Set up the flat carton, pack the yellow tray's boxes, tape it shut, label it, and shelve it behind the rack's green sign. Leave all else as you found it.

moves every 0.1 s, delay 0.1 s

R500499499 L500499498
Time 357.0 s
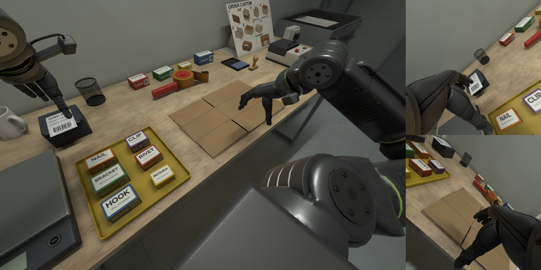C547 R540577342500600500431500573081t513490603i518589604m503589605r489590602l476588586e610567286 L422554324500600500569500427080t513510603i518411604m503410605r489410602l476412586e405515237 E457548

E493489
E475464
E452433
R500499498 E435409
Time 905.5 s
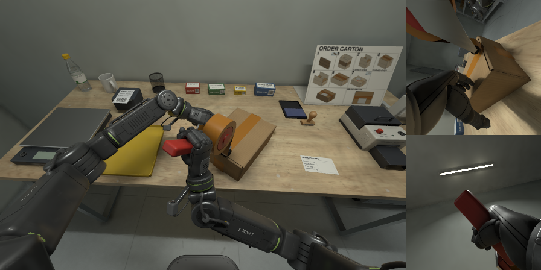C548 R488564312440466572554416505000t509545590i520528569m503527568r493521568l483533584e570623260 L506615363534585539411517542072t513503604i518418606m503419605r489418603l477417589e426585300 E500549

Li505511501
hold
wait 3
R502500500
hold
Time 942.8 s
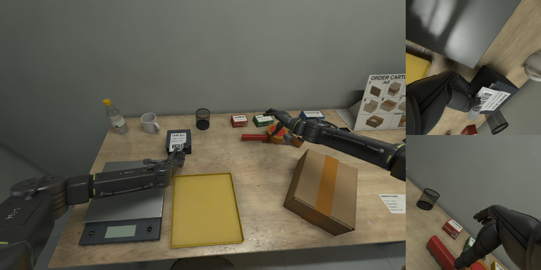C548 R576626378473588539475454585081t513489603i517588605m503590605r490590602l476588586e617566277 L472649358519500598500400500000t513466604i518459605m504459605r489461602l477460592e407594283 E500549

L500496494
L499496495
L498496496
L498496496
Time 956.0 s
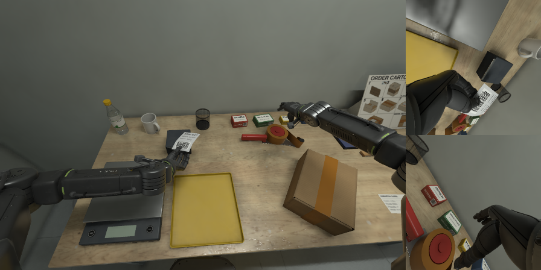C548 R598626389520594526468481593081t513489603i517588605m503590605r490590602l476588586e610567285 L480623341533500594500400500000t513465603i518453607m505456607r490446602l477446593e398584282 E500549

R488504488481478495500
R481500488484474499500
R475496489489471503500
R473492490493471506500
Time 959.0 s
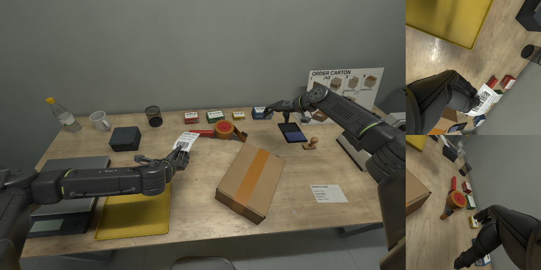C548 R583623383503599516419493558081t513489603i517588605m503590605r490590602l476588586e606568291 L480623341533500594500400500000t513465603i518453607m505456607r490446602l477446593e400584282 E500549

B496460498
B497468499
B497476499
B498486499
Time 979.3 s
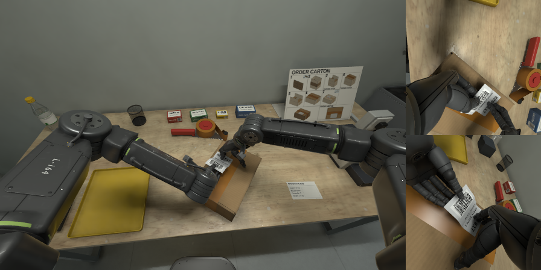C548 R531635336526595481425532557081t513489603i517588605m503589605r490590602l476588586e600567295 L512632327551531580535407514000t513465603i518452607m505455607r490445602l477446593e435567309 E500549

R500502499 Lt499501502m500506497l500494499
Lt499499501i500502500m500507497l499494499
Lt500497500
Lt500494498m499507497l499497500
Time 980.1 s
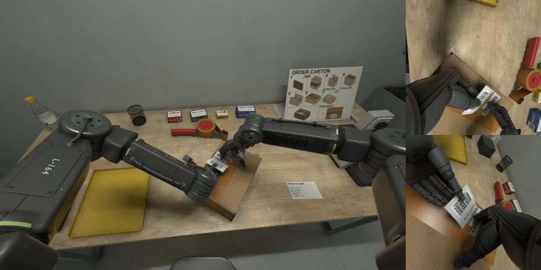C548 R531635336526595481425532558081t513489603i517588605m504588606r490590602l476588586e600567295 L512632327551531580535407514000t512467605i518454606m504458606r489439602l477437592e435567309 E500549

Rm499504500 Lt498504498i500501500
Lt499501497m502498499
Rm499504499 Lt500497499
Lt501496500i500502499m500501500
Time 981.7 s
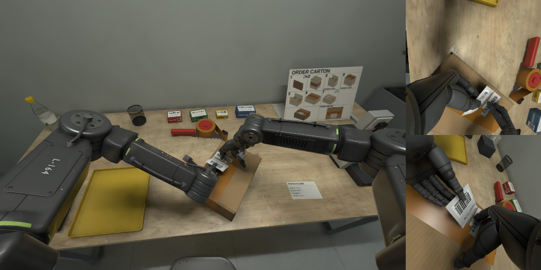C548 R531635336526595481425532558081t513489603i517588605m504589605r490590602l476588586e600567295 L512632327551531580535407514000t512468605i518455606m504458606r489439602l477437592e435567309 E500549

Rm498507499 Lt501492496m502496501
Lt501491496m501500501
Lt501490497m500502500
hold
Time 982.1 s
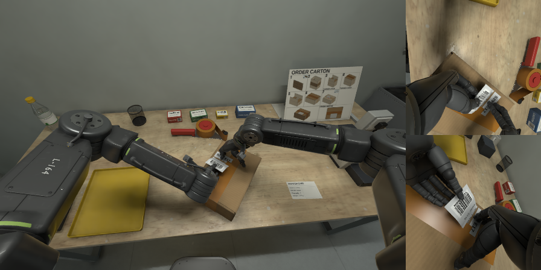C548 R531635336526595481425532557081t513489603i517588605m503589605r490590602l476588586e600567295 L512632327551531580535407514000t512465603i519453606m506454607r489439602l477437592e435567309 E500549

hold
hold
Lm500504498
Lm499506497
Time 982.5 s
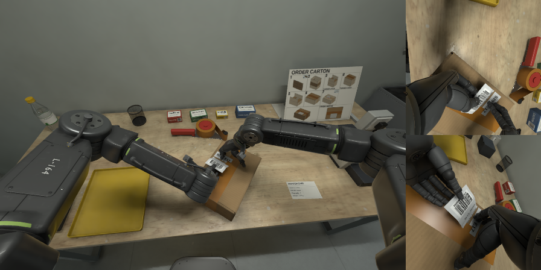C548 R531635336526595481425532558081t513489603i517588605m503590605r490590602l476588586e600567295 L512632327551531580535407514000t512464603i519453607m505455607r489439602l477437592e435567309 E500549

Rm499507499 Lm499508496
Lm499510496
hold
Lm500510496
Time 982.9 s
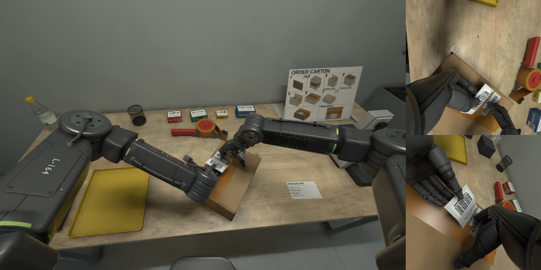C548 R531635336526595481425532558081t513489603i517588605m503589605r490590602l476588586e600567295 L512632327551531580535407514000t512465603i519454606m504457607r489439602l477437592e435567309 E500549

hold
hold
hold
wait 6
Lm501500499
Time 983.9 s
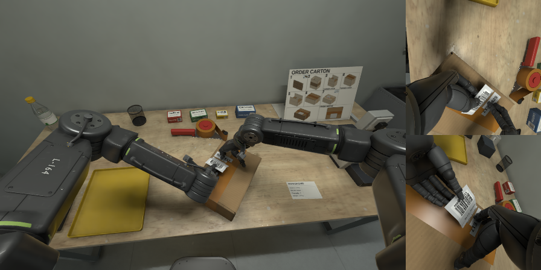C548 R531635336526595481425532558081t513489603i517588605m503589605r490590602l476588586e600567295 L512632327551531580535407514000t512465603i519454606m503458607r489439602l477437592e435567309 E500549

L499498498t500496499i500502500
L498497497t500501500i500499500m500501500e500495501
L497496497m499500500r500499500l500499500
L497496496t500502500i500499499m500500499r500498500l500498500
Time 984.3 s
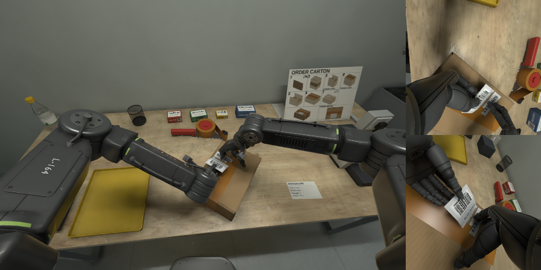C548 R531635336526595481425532558081t513489603i517588605m503589605r490590602l476588586e600567295 L512632327551531580535407514000t512467604i519453607m504456608r489438602l477436592e435566309 E500549

L496496495t500502499i500495500m500499499r500497500l500497500
L495495493t500503500i500495500m500497500r500496500l500496500
Rm498508498 L493495490t500510500i500490498m500490499r500491500l500491500
L491494488t500513501i500487496m500486498r500489500l501491500
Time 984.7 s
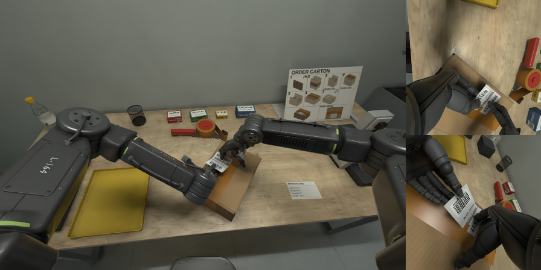C548 R531635336525595482424531557081t513489603i517588605m504590605r490590602l476588586e600567295 L511631325551531580535407514009t512470604i519447608m504450608r489434602l476431592e434565309 E500549

L489494485i499489494m500487497r500492500l501495500
Rm498504500 L487494483t500505500i499490495m500490496r500498500l500499500e495492500
Rm498501500 L485495484t500501500i499495497m500496497r500502500l500502500e496485502
Rm500498501 L484494488i499499499m500502500r500504500l500502500
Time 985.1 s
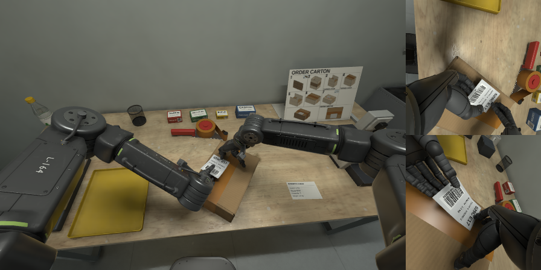C548 R531636336526595482425531558081t513489603i517588605m502596604r490590602l476588586e600567295 L508629321551531580534407514032t512480604i518434602m504436603r489427602l477426592e433564309 E500549

Rm500496501 L481493496500498500500i499503500m500504502r500504500l500505500
Rm501495502 L477490502500496500500i500504501m500505502r500505500l499501499
Rm501494502 L471488509500495500500i500506502r500505500l499501499
Rm501493503 L466485514500495500500i500506502r500505500l500504499
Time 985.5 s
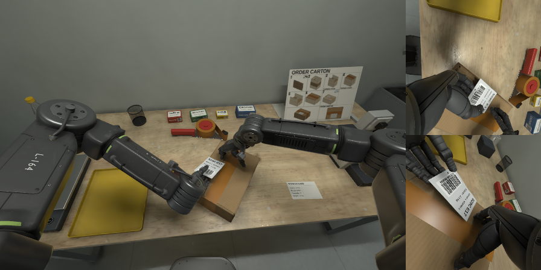C548 R531635336525595482425531558081t513489603i517588605m503595604r490590602l476588586e600567295 L500626321549531582534407515028t512480604i517437603m504441605r489432602l477433594e427559308 E500549

Rm501492503 L460482519500495500500i500505502r500505500l500502498
Rm501492502 L457480522500495500500i500502502r500504500l500505498
Rm501491502 L468485517r500504500l499502498
Rm501491502 Li501500501r500504500l499503500
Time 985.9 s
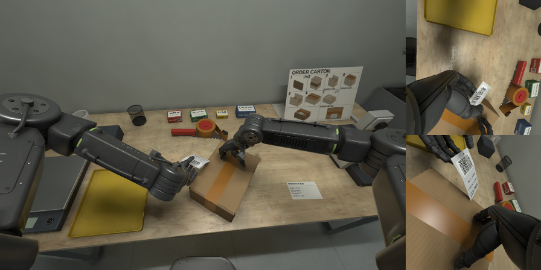C548 R531635336526595482425531558081t513489603i517588605m503591605r490590602l476588586e600567295 L488620327544531584533407517026t512480604i517441605m504441605r489438602l477438592e414552303 E500549

L494497503
hold
hold
hold
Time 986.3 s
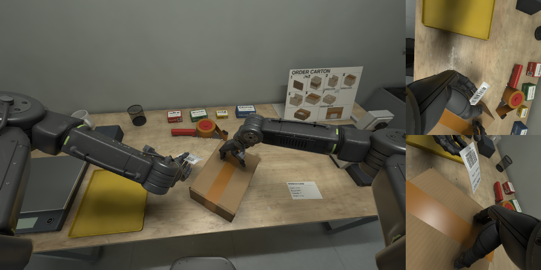C548 R531635336526595482425532558081t513489603i517588605m504588606r490590602l476588586e600567295 L486620328544531584533407517025t512480604i518441606m504441605r489441602l477439592e412551302 E500549

Rm500497500
Rm500498500
L501500499
Rm499500500 L502500499
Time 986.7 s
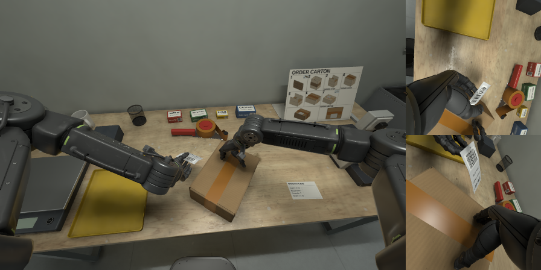C548 R531636336526595481425532558081t513489603i517588605m504587605r490590602l476588586e600567295 L486620328544531584533407517025t512480604i518441606m504441605r489441602l477439592e412551302 E500549

hold
Rm499501500 Li499500499
hold
hold
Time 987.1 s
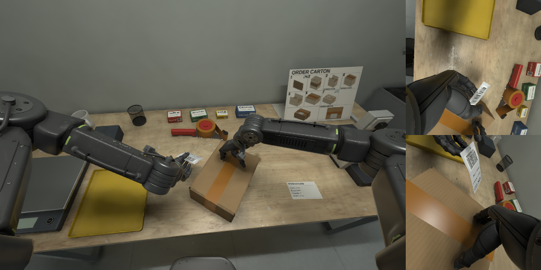C548 R531636336526595481425532558081t513489603i517588605m503587605r490590602l476588586e600567295 L486620328544531584533407517025t512480604i517442605m504441605r489441602l477439592e413551302 E500549

Rm500502500
hold
hold
Rm499503500
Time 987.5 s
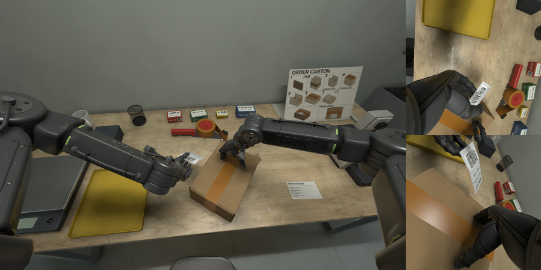C548 R531636336526595481425532558081t513489603i517588605m504588605r490590602l476588586e600567295 L486620328544531584533407517025t512480604i517441605m504441605r489441602l477439592e413551303 E500549

Li501500501
Rm499504500
hold
hold
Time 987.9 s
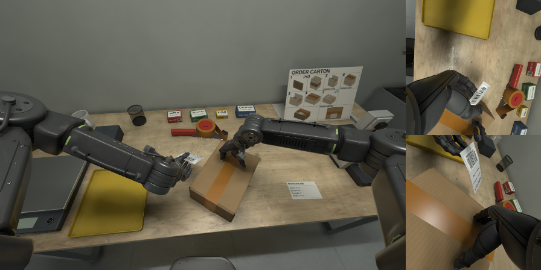C548 R531636336526595481425532558081t513489603i517588605m503588605r490590602l476588586e600567295 L486620329544531584533407517026t512480604i518441606m504441605r489441602l477439592e413551303 E500549

Rm499505500
hold
hold
Li500500499
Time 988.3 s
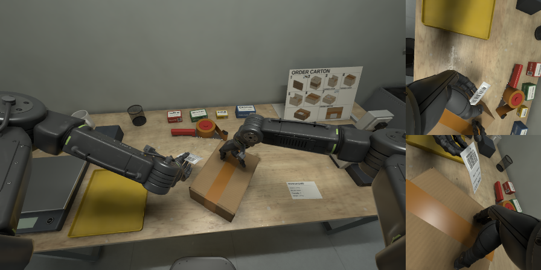C548 R531635336526595481425532558081t513489603i517588605m503588606r490590602l476588586e600567295 L486620329544531584533407517026t512480604i518441606m504441605r489441602l477439592e413551303 E500549

Rm499506500
Li499500499
hold
Rm499507499
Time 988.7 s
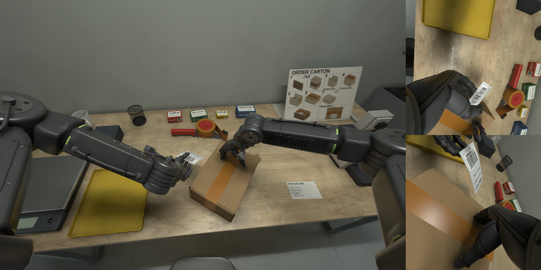C548 R531635336526595481425532558081t513489603i517588605m503588606r490590602l476588586e600567295 L486620329544531584533407517025t512480604i517441605m504441605r489441602l477439592e413551303 E500549

hold
Rm499507498 Li500500501
Rm499508498
hold
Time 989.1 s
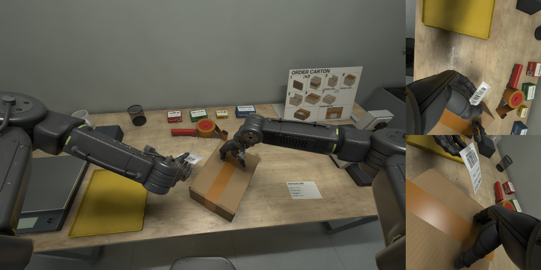C548 R531635336526595481425532558081t513489603i517588605m503588606r490590602l476588586e600567295 L486620329544531584533407517026t512480604i517441605m504441605r489441602l477439592e413551303 E500549

Li501500500
Rm499508498
hold
Rm499508498
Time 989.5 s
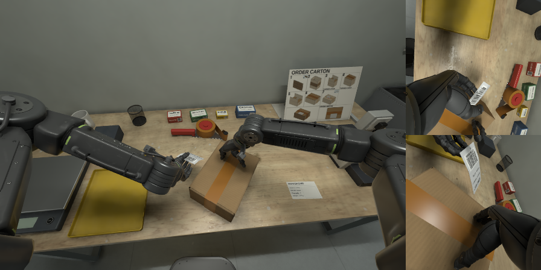C548 R531635336526595481425532558081t513489603i517588605m503589605r490590602l476588586e600567295 L486620329544531584533407517026t512480604i518441605m504441605r489441602l477439592e413551303 E500549

hold
Rm499508499
hold
hold
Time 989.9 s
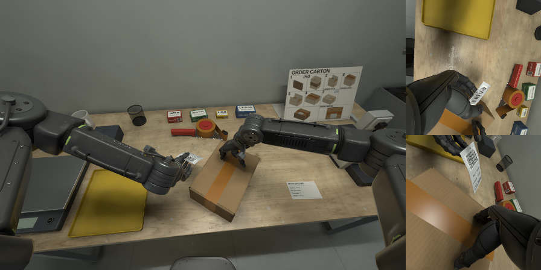C548 R531635336526595481425532558081t513489603i517588605m503590605r490590602l476588586e600567295 L486620329544531584533407517026t512480604i518441605m504441605r489441602l477439592e413551303 E500549

hold
hold
Li499500500
Rm499507499
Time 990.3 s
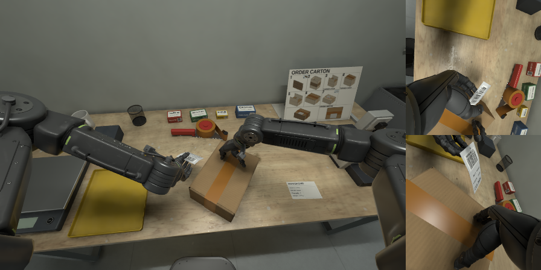C548 R531635336526595481425532558081t513489603i517588605m503590605r490590602l476588586e600567295 L486620329544531584533407517026t512480604i518441605m504441605r489441602l477439592e413551303 E500549

hold
hold
Rm500507499
hold
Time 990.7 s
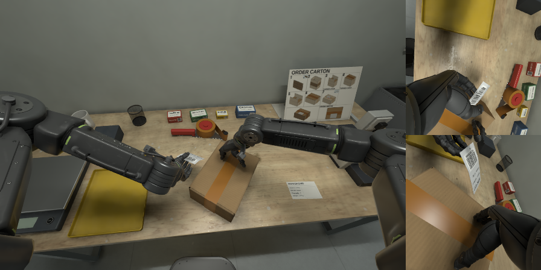C548 R531635336526595481425532558081t513489603i517588605m503590605r490590602l476588586e600567295 L486620329544531584533407517026t512480604i517441605m504441605r489441602l477439592e413551303 E500549

hold
Li501501499
Rm499506499
hold
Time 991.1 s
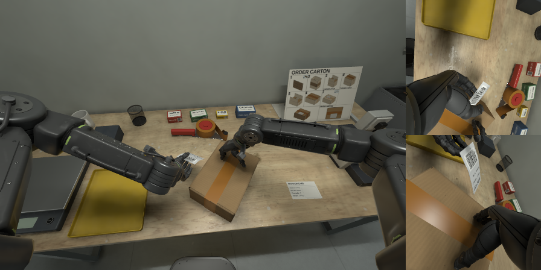C548 R531635336526595481425532558081t513489603i517588605m503590605r490590602l476588586e600567295 L486620329544531584533407517025t512480604i518442605m504441605r489441602l477439592e413551303 E500549

hold
hold
Li500499501
hold
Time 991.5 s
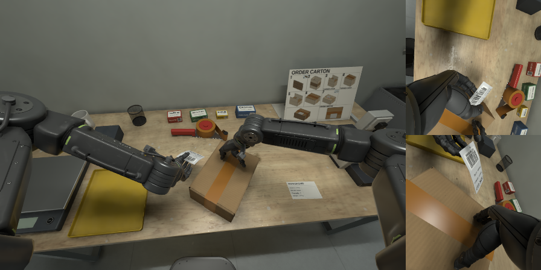C548 R531635336526595481425532558081t513489603i517588605m503590605r490590602l476588586e600567295 L486620329544531584533407517025t512480604i518442605m504441605r489441602l477439592e413551303 E500549

Rm500506499
hold
Li499500500
hold
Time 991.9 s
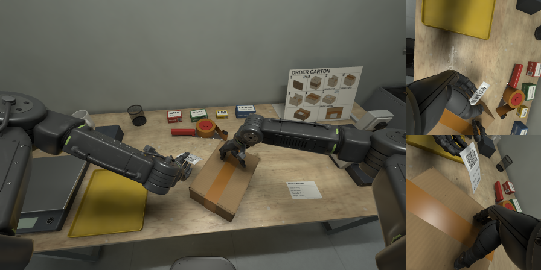C548 R531635336526595481425532558081t513489603i517588605m503590605r490590602l476588586e600567295 L486620329544531584533407517026t512480604i518441605m504441605r489441602l477439592e413551303 E500549

hold
hold
hold
hold
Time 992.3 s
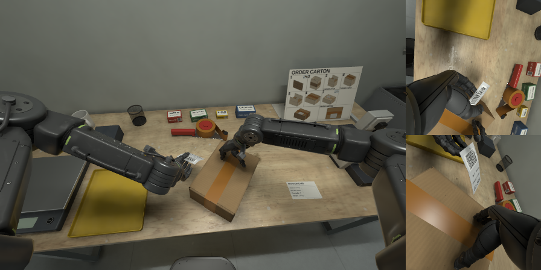C548 R531635336526595481425532558081t513489603i517588605m503590605r490590602l476588586e600567295 L486620329544531584533407517026t512480604i517441605m504441605r489441602l477439592e413551303 E500549

hold
hold
Li501501500
hold
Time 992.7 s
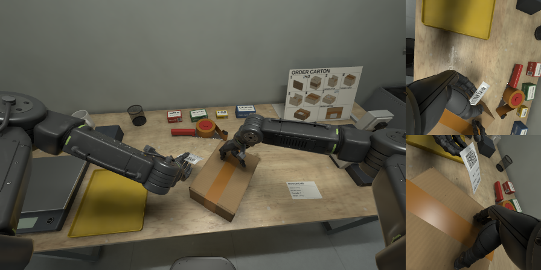C548 R531635336526595481425532558081t513489603i517588605m503590605r490590602l476588586e600567295 L486620329544531584533407517026t512480604i517441605m504441605r489441602l477439592e413551303 E500549

hold
hold
hold
Rm499505499
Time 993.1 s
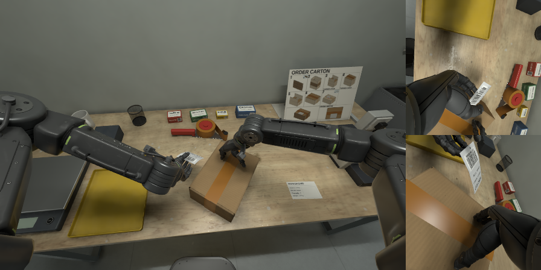C548 R531635336526595481425532558081t513489603i517588605m503590605r490590602l476588586e600567295 L486620329544531584533407517025t512480604i518442605m504441605r489441602l477439592e413551303 E500549

Li500499500
hold
hold
Li499500500
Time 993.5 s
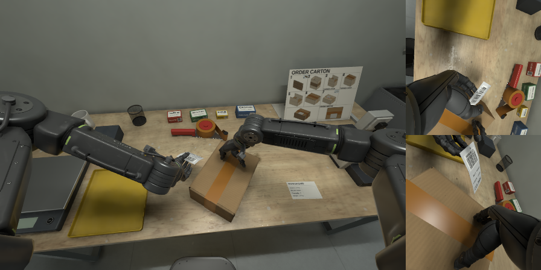C548 R531635336526595481425532558081t513489603i517588605m503590605r490590602l476588586e600567295 L486620329544531584533407517026t512480604i518441605m504441605r489441602l477439592e413551303 E500549

hold
hold
hold
hold
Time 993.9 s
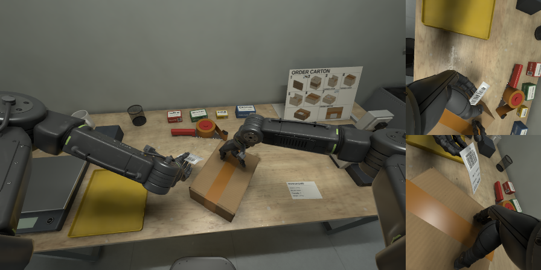C548 R531635336526595481425532558081t513489603i517588605m503590605r490590602l476588586e600567295 L486620329544531584533407517026t512480604i517441605m504441605r489441602l477439592e413551303 E500549

Li500500499
hold
hold
Li501500500
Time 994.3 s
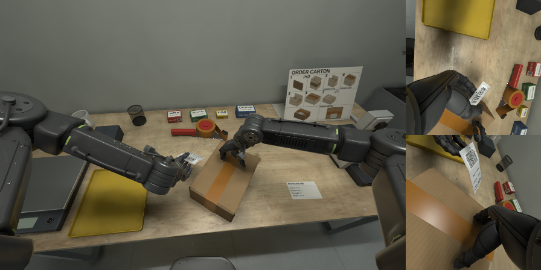C548 R531635336526595481425532558081t513489603i517588605m503590605r490590602l476588586e600567295 L486620329544531584533407517026t512480604i517441605m504441605r489441602l477439592e413551303 E500549

hold
hold
Rm500505500 Li500500501
hold
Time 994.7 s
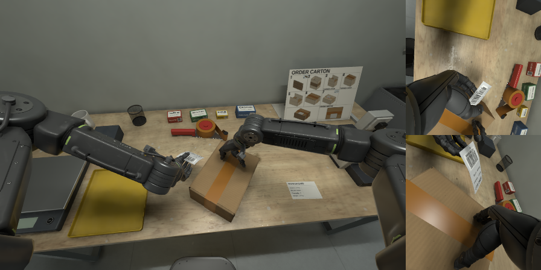C548 R531635336526595481425532558081t513489603i517588605m503590605r490590602l476588586e600567295 L486620329544531584533407517026t512480604i518441605m504441605r489441602l477439592e413551303 E500549

hold
hold
hold
hold
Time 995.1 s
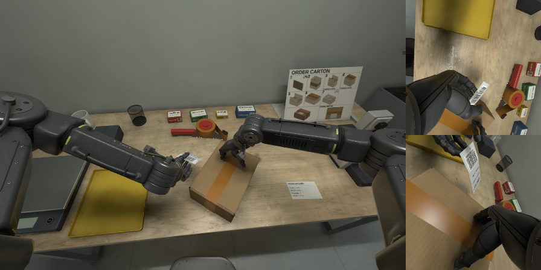C548 R531635336526595481425532558081t513489603i517588605m503590606r490590602l476588586e600567295 L486620329544531584533407517026t512480604i518441606m504441605r489441602l477439592e413551303 E500549

hold
hold
hold
Rm500505499
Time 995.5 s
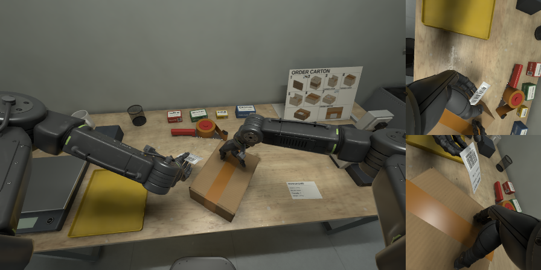C548 R531635336526595482425532558081t513489603i517588605m503590606r490590602l476588586e600567295 L486620329544531584533407517026t512480604i518441606m504441605r489441602l477439592e413551303 E500549

hold
hold
hold
Li499501499
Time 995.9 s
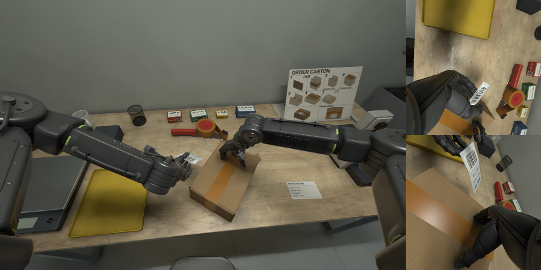C548 R531635336526595481425532558081t513489603i517588605m504590605r490590602l476588586e600567295 L486620329544531584533407517026t512480604i518441606m504441605r489441602l477439592e413551303 E500549

hold
hold
Rm499505499
Li500499500
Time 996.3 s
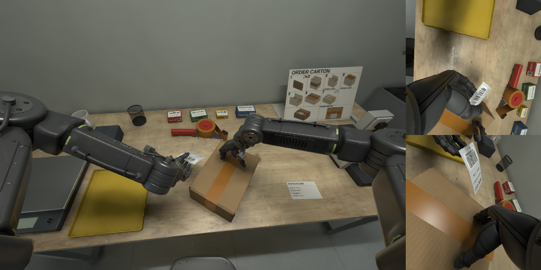C548 R531635336526595481425532558081t513489603i517588605m504590605r490590602l476588586e600567295 L486620329544531584533407517025t512480604i517442605m504441605r489441602l477439592e413551303 E500549

hold
hold
Li501500501
Li501500501
